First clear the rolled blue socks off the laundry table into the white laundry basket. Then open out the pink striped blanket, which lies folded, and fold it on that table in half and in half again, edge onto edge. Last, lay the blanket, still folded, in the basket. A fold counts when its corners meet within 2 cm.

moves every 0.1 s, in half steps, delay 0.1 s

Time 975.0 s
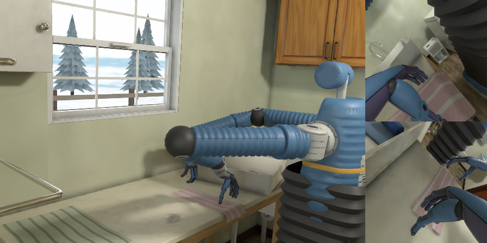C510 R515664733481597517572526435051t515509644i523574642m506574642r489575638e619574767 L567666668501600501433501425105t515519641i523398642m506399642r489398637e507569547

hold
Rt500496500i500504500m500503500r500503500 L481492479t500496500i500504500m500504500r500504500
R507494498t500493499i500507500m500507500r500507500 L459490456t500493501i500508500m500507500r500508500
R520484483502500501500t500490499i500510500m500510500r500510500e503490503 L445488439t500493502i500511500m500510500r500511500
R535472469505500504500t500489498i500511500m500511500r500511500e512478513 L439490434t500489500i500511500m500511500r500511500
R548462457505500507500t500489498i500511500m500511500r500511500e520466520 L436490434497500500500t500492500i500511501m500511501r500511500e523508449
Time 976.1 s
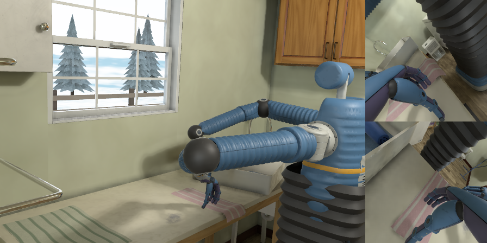C510 R531652718473593523570535438100t515486642i523600642m506600642r489601638e627561775 L541663642501600500433501426062t515502643i523425642m506425642r489425637e524572513

R562474435508500509500t500488497i500509500m500509500r500509500e506466500 L486496485t500492501
R567482429511500512500e501468496 Lt500491501
R568484427512500513500t500497499e497466492 Lt500497501i500502500
R568492424511500512500e487466481 Lt500487502i499508498m500505499
R567492423511500512500e483466477 Lt500498500i500499500m501500500
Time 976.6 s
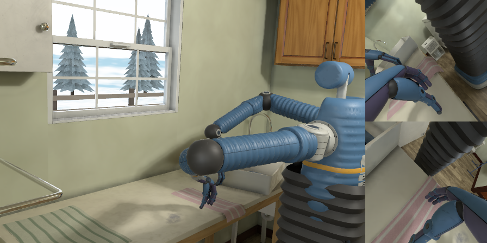C510 R547647700464588532565548442116t515473639i523611642m506611642r489611638e630550775 L538663639501600500433500426049t515492644i523429642m506428642r489427637e526572509

R567492423511500512500e477468469 Lt500496500i500501500m500501500
R567490426511500512500e475466468 Lt500503499i501495501m500498501
R567494426511500512500e469468460
R567496426512500513500e461470450 L503496500i500498500
R566504427514500515500e453476441
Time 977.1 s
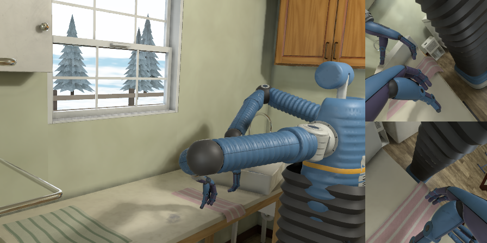C510 R563645680454579541558562447116t515473639i523611642m506611642r489611638e625540767 L538663639501600500433500426045t515489644i523429642m506429642r489427637e526572509

R559516432512500513500e449488437
R552526440511500512500e447506439
R547536446511500512500e447550454
R543544450511498512500e448596465
R537552458511498512500e455624479
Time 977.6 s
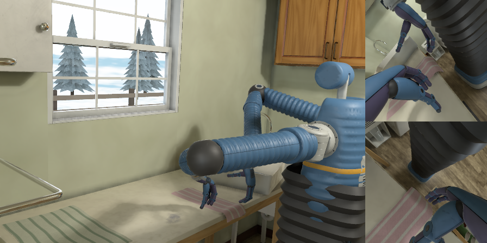C510 R577652664445567550550574455116t515473639i523611642m506611642r489611638e613540753 L538663639501600500433500426045t515489644i523429642m506429642r489427637e526572509

R530556468509500513500e465636480
R521558479508500512500e479640490 Le500500500
R513558488508500509500e493636496
R507556495508500507500e501624498
R504544498506500508500e505598497
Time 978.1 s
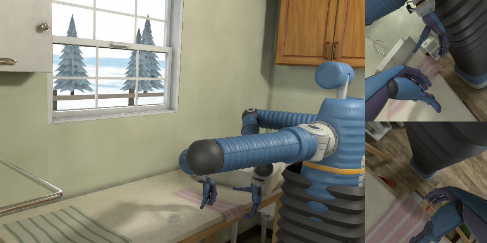C510 R581667658439557555543582461116t515473639i523611642m506611642r489611638e606574750 L538663639501600500433500426045t515489644i523428642m506429642r489427637e526572509

R506524500e506560500
R506506500
R503498500
hold
hold
R502512504503500503500e506534502
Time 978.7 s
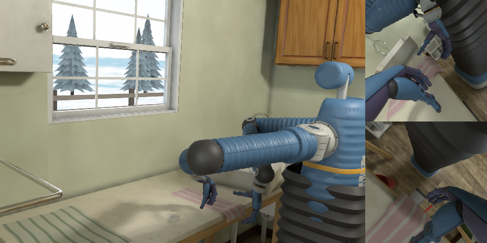C510 R581672658438555556540584463116t515473639i523611642m506611642r489611638e607587750 L538663639501600500433500426045t515489644i523428642m506429642r489427637e526572509

R499524510505500504500e516564506
R498528514505500504500e519566509
R497522516505498507500e518550507
R493518518505500507500e519548509
R487512521505500504500e516530512
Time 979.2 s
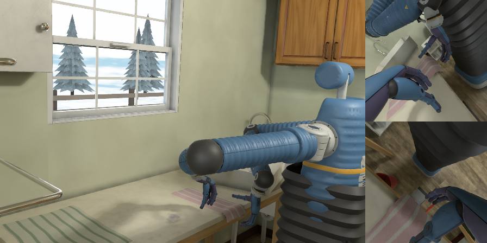C510 R580677661436551557538586466116t515473639i523611642m506611642r489611638e611599753 L538663639501600500433500426045t515489644i523428642m506429642r489427637e526572509

R484510521503500503500
R482506521502500504500
R479502521
R478498523
R479496521
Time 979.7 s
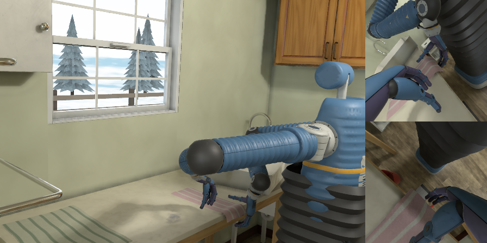C510 R575680666434547559535588468116t515473639i523611642m506611642r489611638e614602756 L538663639501600500433500426045t515489644i523429642m506429642r489427637e526572509

R481496518
R487496515
R490496512
R495496506
hold
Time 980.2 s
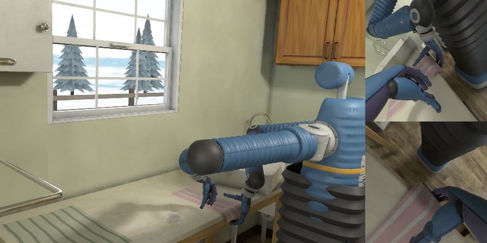C510 R570680671434547559535588468116t515473639i523611642m506611642r489611638e616599759 L538663639501600500433500426045t515489644i523428642m506429642r489427637e526572509

hold
R504496498t500503501i500498500m500499500r500499500
R506494500t500506503i500495500m500495500r500495500
R507494498t500509503i500492500m500492500r500492500
R505494497t500510502i500490500m500489500r500490500
R507494495t500509502i500489500m500489500r500489500
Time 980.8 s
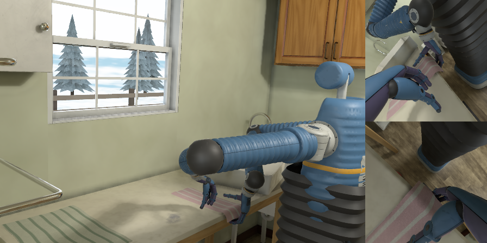C510 R570679671434547559535588468112t515479641i523606643m506606642r489607638e616599759 L538663639501600500433500426045t515489644i523428642m506429642r489427637e526572509

R510494495t500508502i500489500m500489500r500489500
R512494492t500509500i500489500m500489500r500489500
R513494491i500489500m500489500r500489500
R513492491i500489500m500489500r500489500
R512492492t500504500i500489500m500489500r500489500
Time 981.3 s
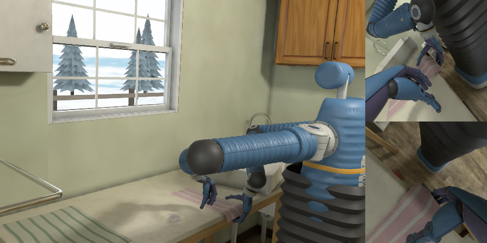C510 R572679669434547559535588468080t515493643i523588643m506588642r489589638e615599758 L538663639501600500433500426045t515489644i523429642m506429642r489427637e526572509

R511490491t500503498i500501500m500500499r500501500
R511486491t500508499i500501499m500501499r500502499
R512482492t500508501i500501499
R511484494498500499500t500510502
R510484495498500496500t500502500i500497500m500498500
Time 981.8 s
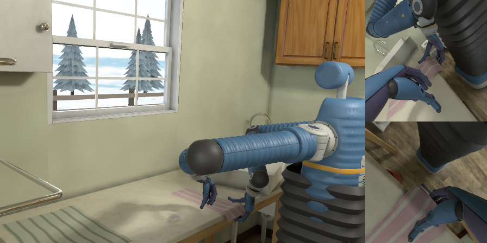C510 R575677667434547559535588468072t515499643i523585642m506586642r489587637e614599757 L538663639501600500433500426045t515489644i523428642m506429642r489427637e526572509

R507484495t500504501i500494500m500495500r500499500
R505484497498500499500t499500500i500497500m500497500r500497500
R507484495497500497500t500503500i500496500m500495500r500495500
R507484498i500495500m500495500r500495500
R504484498498500499500t500499499i500499500m500499500r500495500
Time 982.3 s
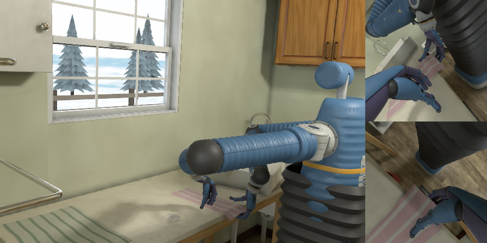C510 R576673666436550558537587467062t515504644i523581642m506581642r489584637e614598757 L538663639501600500433500426045t515489644i523428642m506429642r489427637e526572509

R504484498498500499500t500504501i500497500m500499500r500493500
R504484498497500497500t500501500m500498500r500496500
R503486500i500498500
R502486501498500499500t500499500m500498500
Rt500499500
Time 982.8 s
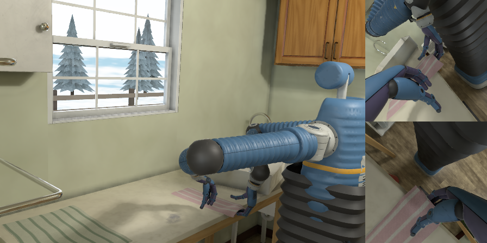C510 R577670665437552557539585465055t515507644i523577642m506577642r489577637e615597758 L538663639501600500433500426045t515489644i523428642m506429642r489427637e526572509

hold
hold
hold
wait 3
R504500498t500502500i500498500m500498500r500498500
R505502497t500505500i500494500m500494500r500494500
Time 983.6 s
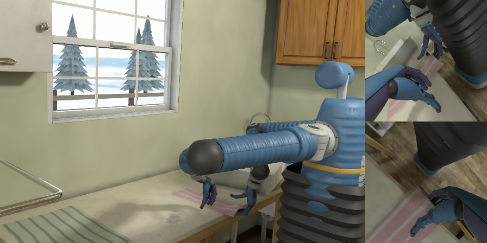C510 R576669665437553557539585465055t515506644i523576642m506576642r489577637e615596759 L538663639501600500433500426045t515489644i523429642m506429642r489427637e526572509

R507502498t500509501i500491500m500491500r500491500
R506502500t500511501i500489500m500489500r500489500
R504502498t500511500i500489500m500489500r500489500
R505502497t500511500i500489500m500489500r500489500
Rt500509500i500495500m500495500r500495500
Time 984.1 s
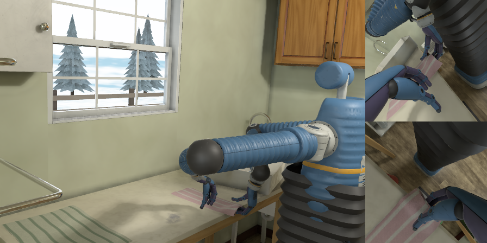C510 R577671664437553557539585465028t515520645i523562642m506562642r489563637e615597758 L538663639501600500433500426045t515489644i523428642m506429642r489427637e526572509

R505500497t500504500i500495500m500495500r500495500
R505502497i500499500m500499500r500496500
R507502498t500504500i499496499m500498499r500493500
R506502500t500502500i500499500m500499500r500499500
R504502498t500502500i500498500m500499500r500498500
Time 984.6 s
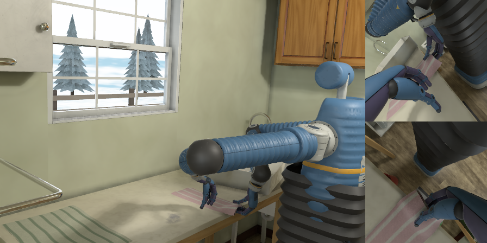C510 R578672664437553557539585465014t515527645i523556642m506556642r489554637e614598757 L538663639501600500433500426045t515489644i523428642m506429642r489427637e526572509

R505502497i501500500r500503500
R505500497
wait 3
Rt500499500r500499500
Rt500502499i500497500m500496500r500496500
R503498500t500504499i500496500m500495500r500495500
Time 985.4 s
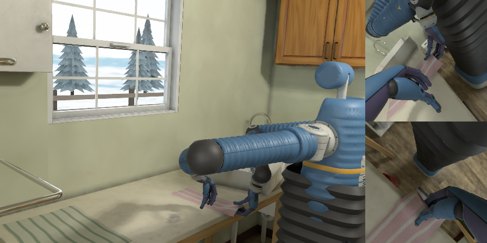C510 R578673663437553557539585465013t515528645i523555642m506556642r489556638e614599757 L538663639501600500433500426045t515489644i523428642m506429642r489427637e526572509

Ri499496500m500495500r500495500
Rt500505499i499495500m500495500r500495500
Rt500505499i500495500m500495500r500495500
Ri500495500m500494500r500495500
Rt499500500i500493499m500493499r500494500
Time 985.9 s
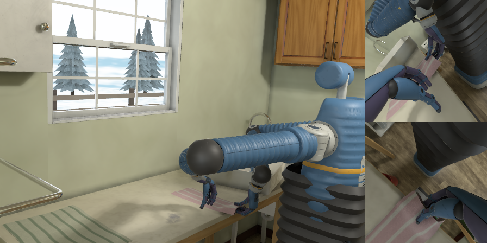C510 R578673663437553557539585465003t515533644i523551643m506550643r489550638e614599757 L538663639501600500433500426045t515489644i523428642m506429642r489427637e526572509

Rt500503500i499496498m500497498
Rt500508499i498494497m500496497r500496500
Rt500513499i498494497m500496497
R504498498
R504500498
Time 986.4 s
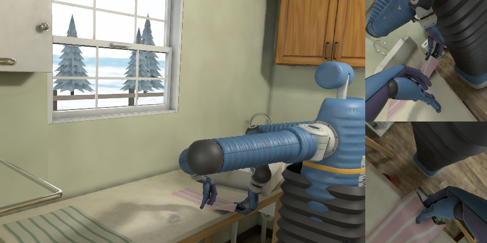C510 R578673663437553557539585465002t515533644i523550643m506549644r489542638e614599757 L538663639501600500433500426045t515489644i523429642m506429642r489427637e526572509

hold
R503500500
R506500500
hold
hold
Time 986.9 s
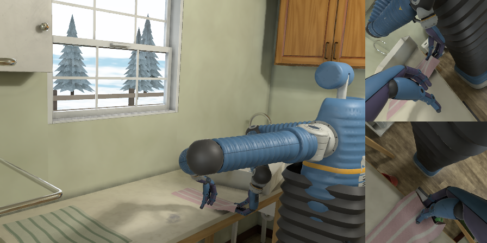C510 R579674663437553557539585465002t515533644i524550643m507549644r489542638e614600757 L538663639501600500433500426045t515489644i523428642m506429642r489427637e526572509

hold
R503498500
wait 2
R503494500498500499500
R499482502492500493500
R495466506488500487500
R491454511484500481500
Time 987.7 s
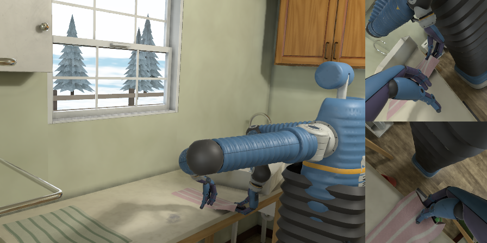C510 R579672663439557555542582462002t515533644i524550643m507549644r489542638e615599758 L538663639501600500433500426045t515489644i523428642m506429642r489427637e526572509

R488444514480500477500
R483436517477500475500
R479430521477502475500
R479428521477502475500
R479426519478500476500
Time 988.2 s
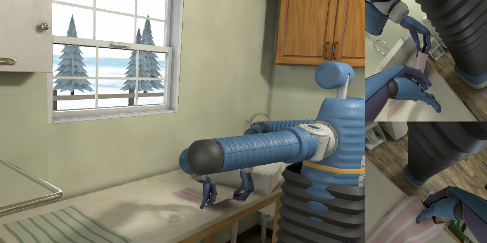C510 R575658666454578542558562448002t515533644i524550643m507550644r489542638e622594768 L538663639501600500433500426045t515489644i523428642m506429642r489427637e526572509

R479422519478500476500
R477418520480500477500
R479418519480500477500
R480418517481500479500
R483416514483500480500
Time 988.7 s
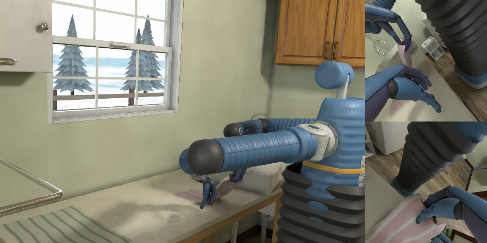C510 R570638670472593525569537438002t515533644i524550643m507550644r489542638e627590773 L538663639501600500433500426045t515489644i523428642m506429642r489427637e526572509

R488416511485500484500
R491416508488500487500e490474494
R492416506489502488500e487470491
R493414505489502488500e485470490
R496418505488500487500e490448496
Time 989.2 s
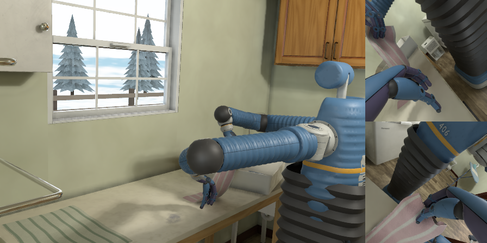C510 R567616672486598512573519434002t515533644i524550643m507550644r489542638e626584774 L538663639501600500433500426045t515489644i523428642m506429642r489427637e526571509

R497418503489500488500e493426499
R502418501492500491500e491440492
R504420498494500492500e488462490 Le500498503
R507424495495500493500e488468490
R509434492497500495500e488478487 Le503516500
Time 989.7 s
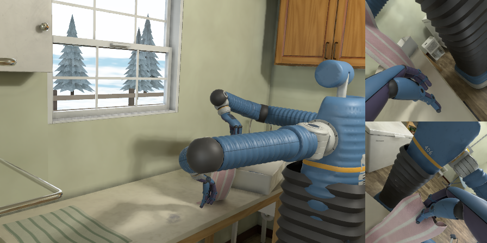C510 R566595672495600504574506433002t515533644i524550643m507550644r489542638e625570773 L538663639500600500433500426045t515489644i523428642m506429642r489427637e526570509

R511424491495500496500e488472487 L502492501
R512422489495500496500e489466488
R519440487495500493500e489476488 Le496500502
R527456478e491484489
R535478472e491494489
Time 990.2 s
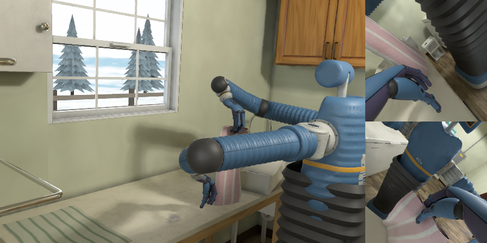C510 R569579669499600500574501433002t515533644i524550643m507550644r489542638e624562771 L538663639500600500433500426045t515489644i523428642m506429642r489427637e526571509

R537484466e491490489
R540496466
R542502467
R540500469
R538500472e494500495
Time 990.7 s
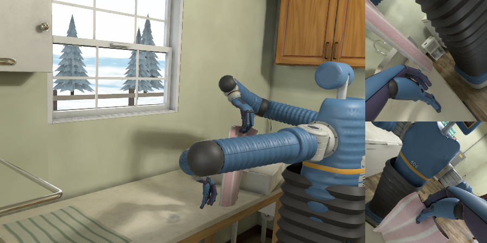C510 R579577660500600500574500433002t515533644i524550643m507550644r489542638e623560770 L538663639501600500433500426045t515489644i523428642m506429642r489427637e527573509

R534500473
R522498484
hold
R503498500
hold
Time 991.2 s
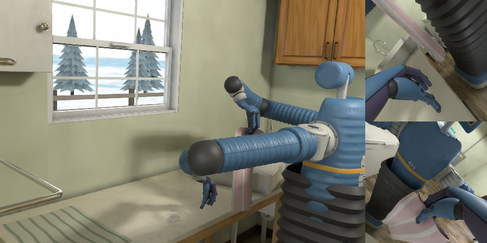C510 R584578655500600500574500433002t515533644i524550643m507550644r489542638e622560769 L538663639501600500433500426045t515489644i523428642m506429642r489427637e526572509

hold
hold
hold
hold
hold
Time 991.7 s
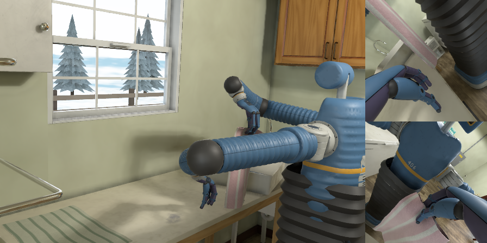C510 R584578655500600500574500433002t515533644i524550643m507550644r489542638e622560769 L538663639501600500433500426045t515489644i523428642m506429642r489427637e526572509

hold
hold
hold
hold
hold
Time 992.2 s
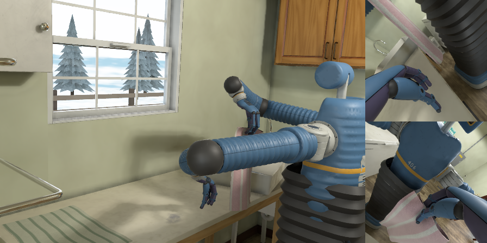C510 R584578655500600500574500433002t515533644i524550643m507550644r489542638e622560769 L538663639501600500433500426045t515489644i523428642m506429642r489427637e526572509

hold
hold
hold
hold
hold
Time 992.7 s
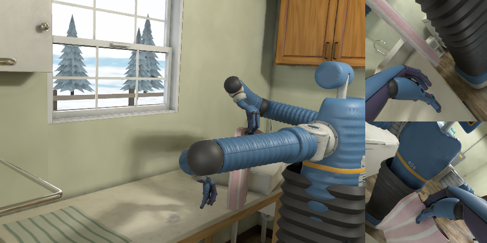C510 R584578655500600500574500433002t515533644i524550643m507550644r489542638e622560769 L538663639501600500433500426045t515489644i523428642m506429642r489427637e526572509

hold
hold
hold
hold
hold
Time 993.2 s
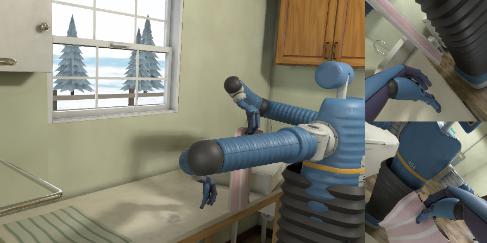C510 R584578655500600500574500433002t515533644i524550643m507550644r489542638e622560769 L538663639501600500433500426045t515489644i523428642m506429642r489427637e526572509

hold
hold
hold
hold
hold
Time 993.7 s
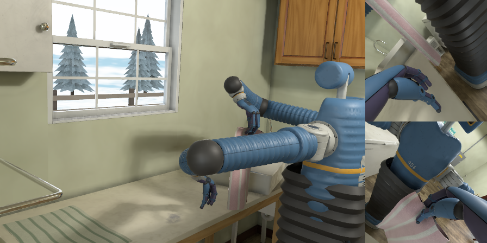C510 R584578655500600500574500433002t515533644i524550643m507550644r489542638e622560769 L538663639501600500433500426045t515489644i523428642m506429642r489427637e526572509

hold
hold
hold
hold
hold
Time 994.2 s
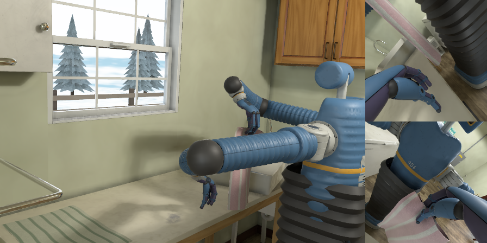C510 R584578655500600500574500433002t515533644i524550643m507550644r489542638e622560769 L538663639501600500433500426045t515489644i523428642m506429642r489427637e526572509

hold
hold
R507520498
R510544495
R510556495e497534500
R510558495e499532502
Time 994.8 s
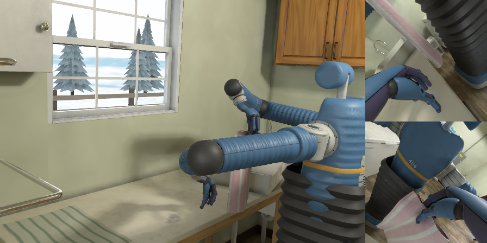C510 R585583655500600500574500433002t515533644i524550643m507550644r489542638e622563770 L538663639501600500433500426045t515489644i523428642m506429642r489427637e526572509

R508566497e500542503
R507572498e502548504
R504572501e502548501
R502570501e503546503
R499568504e501544498
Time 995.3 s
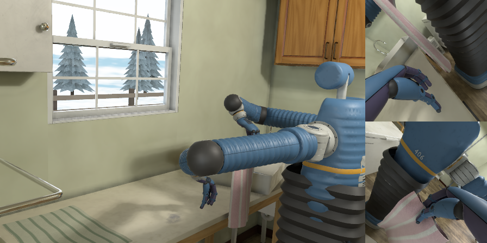C510 R585601654500600500574500433002t515533644i524550643m507550644r489542638e623573771 L538663639501600500433500426045t515489644i523428642m506429642r489427637e526572509

R492560509e505540504
R481536518497500500500e504532501
R475518526497500497500e506524505
R471502530495500496500e505508504
R470502532e503508503
